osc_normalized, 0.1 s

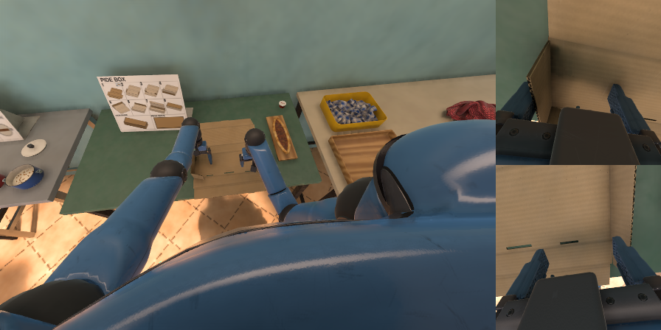R 470 -167 79, 10 -2 -99, -14 -99 0, 94. L 588 85 19, -29 8 -95, -20 -98 -3, 93. Base. Camera 87 -20 800, 46 -15 -88, -31 -95 0

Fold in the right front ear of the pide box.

[-0.048, -0.072, 0.004, -0.006, -0.028, -0.018, -1.00, 0.000, 0.000, 0.000, 0.000, 0.000, 0.000, -1.00, 0.000, 0.000, 0.000]
